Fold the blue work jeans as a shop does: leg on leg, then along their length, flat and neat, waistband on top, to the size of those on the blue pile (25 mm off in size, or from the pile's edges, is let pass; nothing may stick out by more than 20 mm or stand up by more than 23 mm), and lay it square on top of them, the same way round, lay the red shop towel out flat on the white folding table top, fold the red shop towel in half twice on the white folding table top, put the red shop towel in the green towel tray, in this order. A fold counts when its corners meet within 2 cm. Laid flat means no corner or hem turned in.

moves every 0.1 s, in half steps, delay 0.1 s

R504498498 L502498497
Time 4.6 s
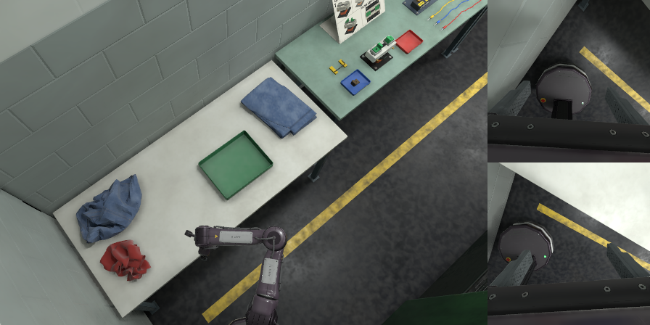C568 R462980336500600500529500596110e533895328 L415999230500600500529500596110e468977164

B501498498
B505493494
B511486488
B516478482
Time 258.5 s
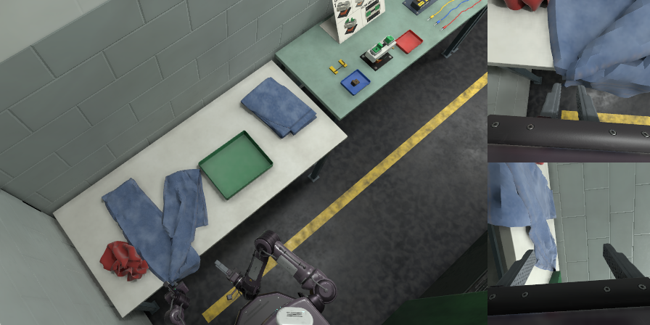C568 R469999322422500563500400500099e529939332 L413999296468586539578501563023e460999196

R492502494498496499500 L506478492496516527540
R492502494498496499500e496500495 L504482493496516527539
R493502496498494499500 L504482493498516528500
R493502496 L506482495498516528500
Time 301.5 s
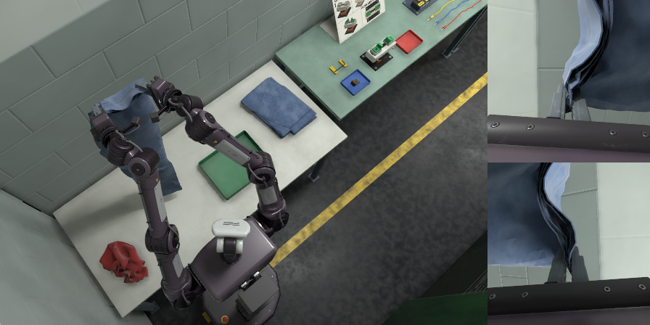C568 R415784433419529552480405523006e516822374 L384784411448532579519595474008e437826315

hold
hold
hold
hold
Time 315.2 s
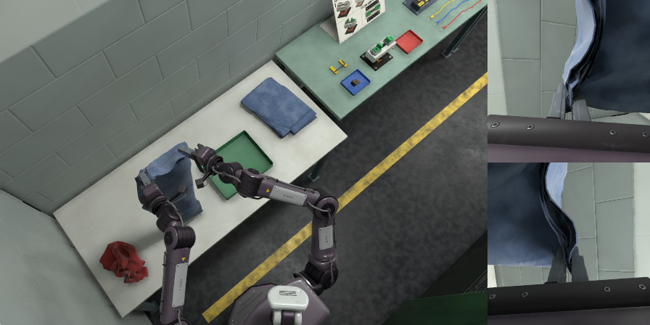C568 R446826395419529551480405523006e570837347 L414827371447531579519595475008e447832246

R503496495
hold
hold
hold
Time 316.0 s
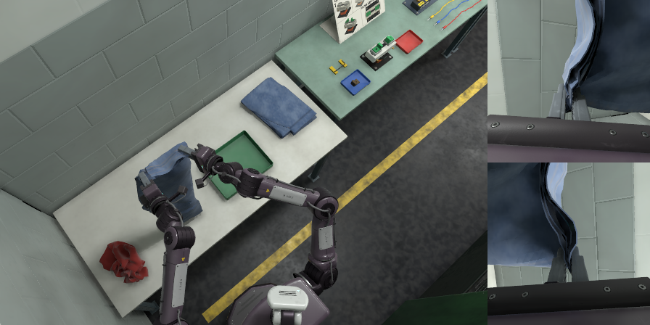C568 R446826395419529551480405523006e570837347 L414827371447531579519595476008e447832246

L503498495
R503498495
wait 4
R517518478498500499500 L515518478498500499500
R531540461495500497500 L529540461495500497500
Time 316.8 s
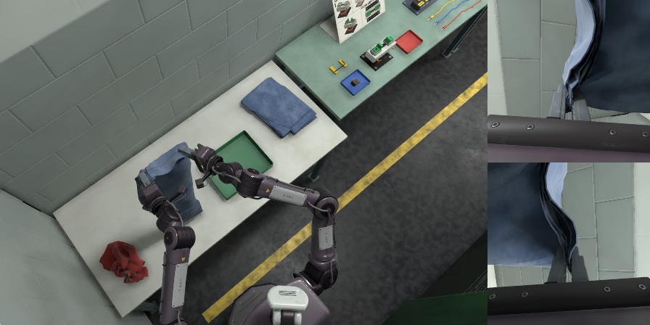C568 R446827395419530550480405523006e572838348 L415828371447531579519595475008e446832244

R536546454496500495500 L536544454493500496500
R534546453495500494500 L539544454495500494500
R533546455493500496500 L538548455495500494500
R531548458493500496500 L535552459493500496500e489504478
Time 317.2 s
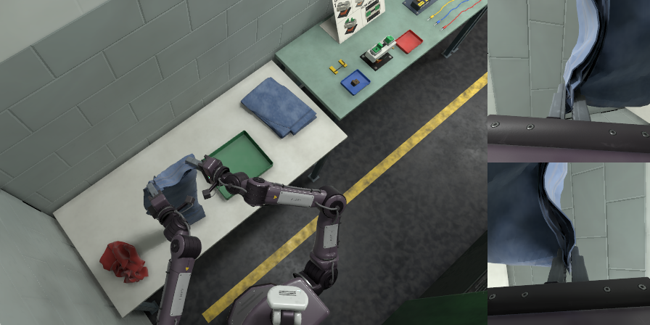C568 R453836386420534549477406527006e578840350 L421837363449536578523593472008e443833239

R530548463495500494500 L534550460493500496500
R530548463495500494500e522506503 L532548456493500496500
R530546463493500496500 L534546458493500496500
R532546459493500496500 L534548458495500494500
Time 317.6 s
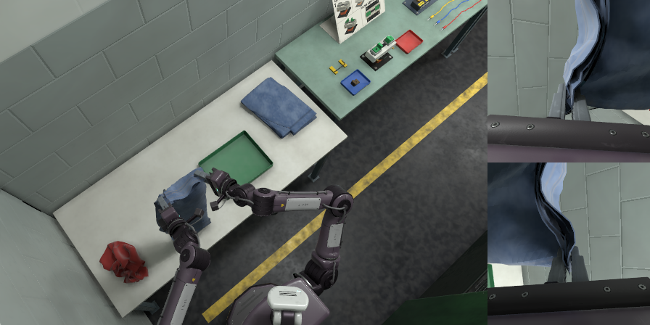C568 R460849377422540548473409532006e587842352 L429850353450542576526591467008e439834231

R535546459495500494500 L534546458495500494500
R534548458495500494500 L534546458493500496500
R532548456493500496500 L530546455493498496500e496504485
R533550455492500494500e517508500 L529546457492500494500
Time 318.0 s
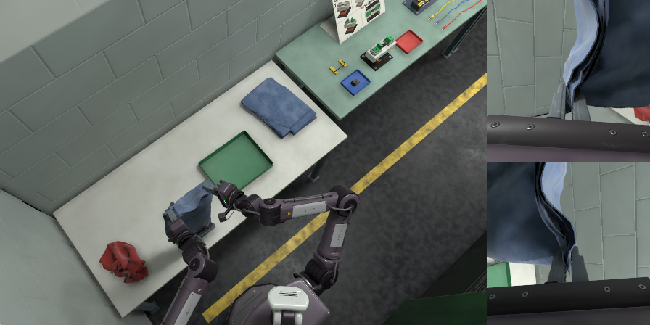C568 R467860369423545546470412536006e592846353 L437861344451547574529588463008e438835227

R535548456493500493500 L531544458492500494500
R531542461495500494500 L530540463495500494500
R518524476 L520522477
L507506493498500499500
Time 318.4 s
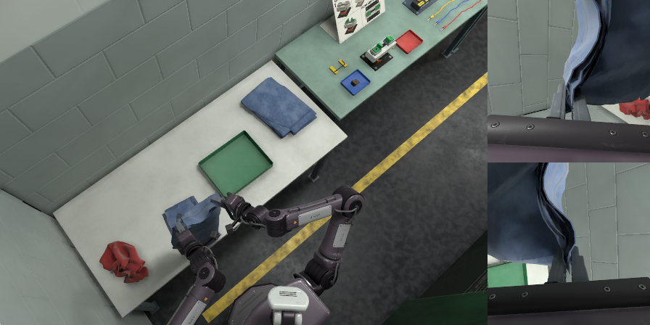C568 R473869361425549544467414540006e595847353 L442870337453552571533585459008e437836225

R501500498 L501500498
hold
hold
hold
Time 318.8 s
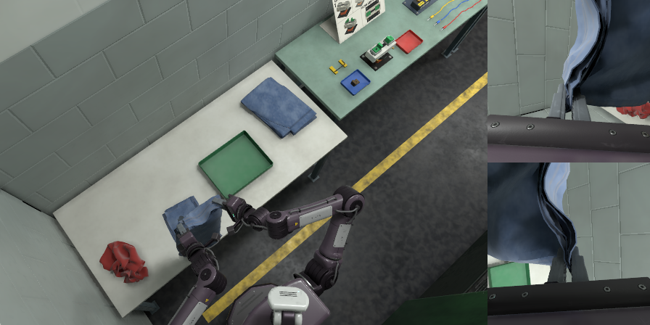C568 R474871360425550543466415540006e595847353 L443871336453553571533585458008e437836225

hold
hold
hold
hold
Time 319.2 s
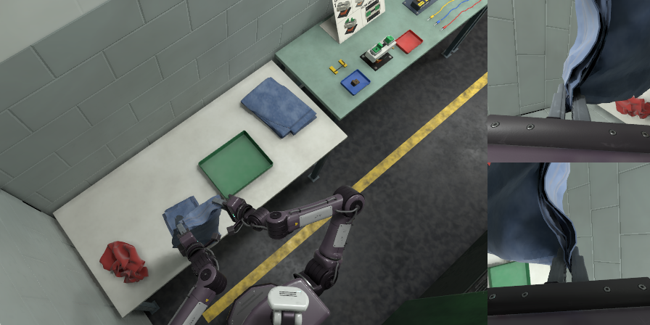C568 R474871360425550543466415540006e596847353 L443871336453553571533585458008e437836225

hold
hold
hold
hold
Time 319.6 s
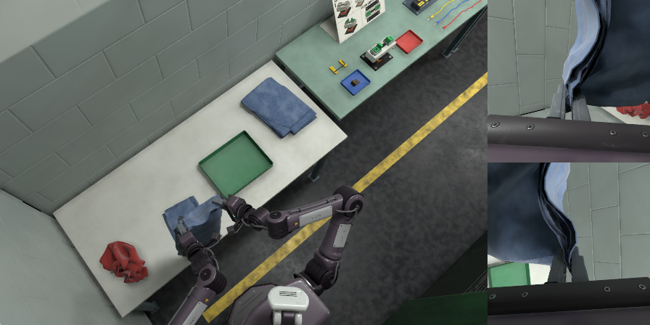C568 R474871360425550543466415540006e595847353 L443871336453553571533585458008e437836225

hold
hold
hold
hold
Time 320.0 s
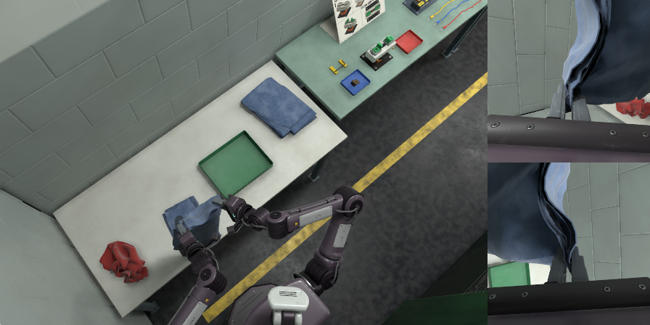C568 R474871360425550543466415540006e595847353 L443871336453553571533585458008e437836225

hold
hold
hold
hold
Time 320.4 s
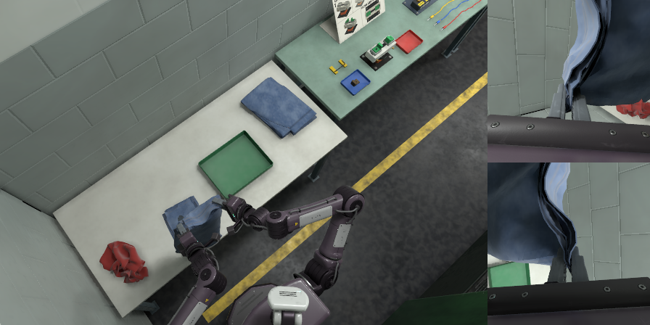C568 R474871360425550543466415540006e595847353 L443871336453553571533585458008e437836225

hold
hold
hold
hold
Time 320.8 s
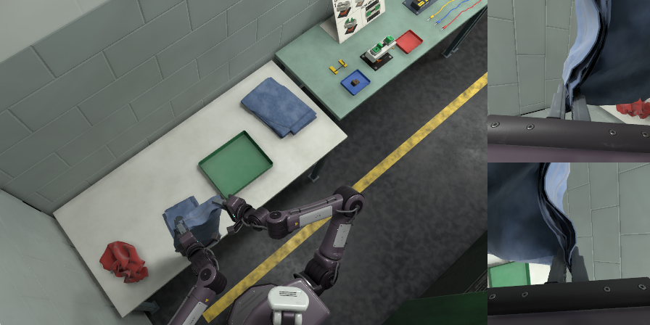C568 R474871360425550543466415540006e595847353 L443871336453553571533585458008e437836225

hold
hold
hold
hold
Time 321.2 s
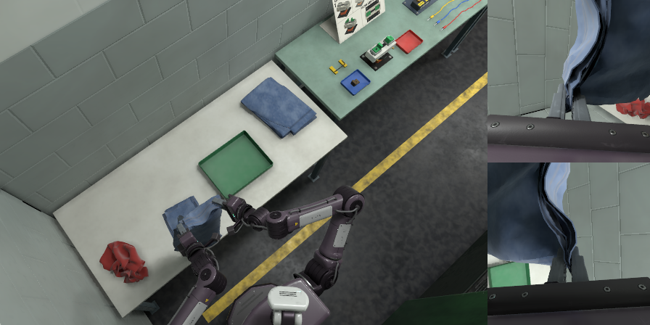C568 R474871360425550543466415540006e595847353 L443871336453553571533585458008e437836225

hold
hold
hold
hold
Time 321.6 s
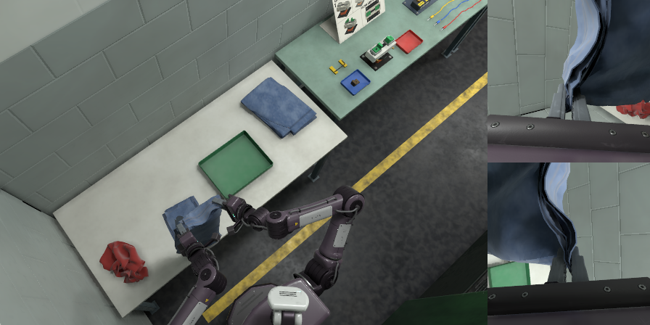C568 R474871360425550543466415540006e595847353 L443871336453553571533585458008e437836225

hold
hold
hold
hold
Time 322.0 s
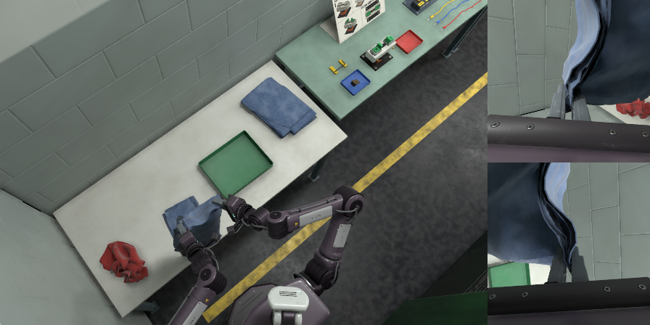C568 R474871360425550543466415540006e595847353 L443871336453553571533585458008e437836225

hold
hold
hold
hold
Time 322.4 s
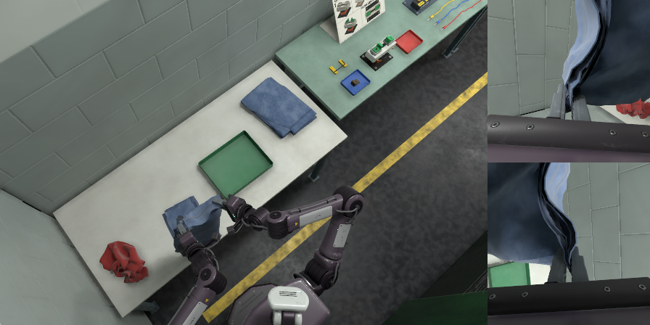C568 R474871360425550543466415540006e595847353 L443871336453553571533585458008e437836225

hold
hold
hold
hold
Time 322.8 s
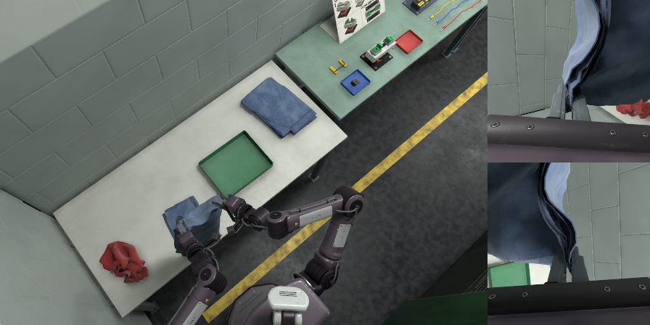C568 R474871360425550543466415540006e595847353 L443871336453553571533585458008e437836225

hold
hold
hold
hold
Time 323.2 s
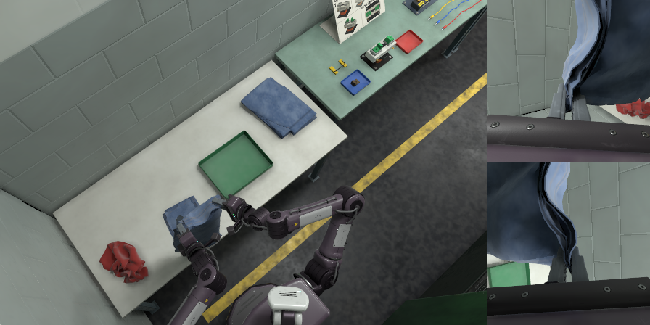C568 R474871360425550543466415540006e595847353 L443871336453553571533585458008e437836225

hold
hold
hold
hold
hold
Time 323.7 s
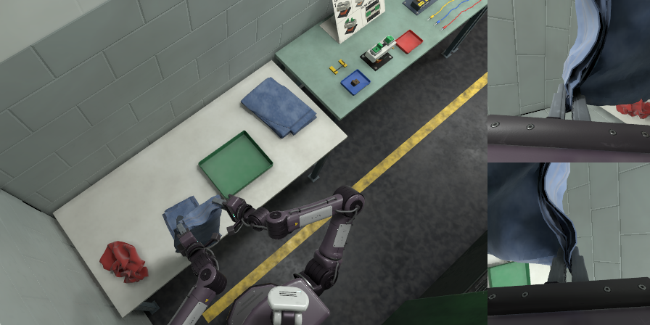C568 R474871360425550543466415540006e595847353 L443871336453553571533585458008e437836225

hold
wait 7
R502470497502500501500 L499470497503500502500
R502444497505500503500 L498444499505500503500e512488493
R499434497507500504500 L497434501507500504500
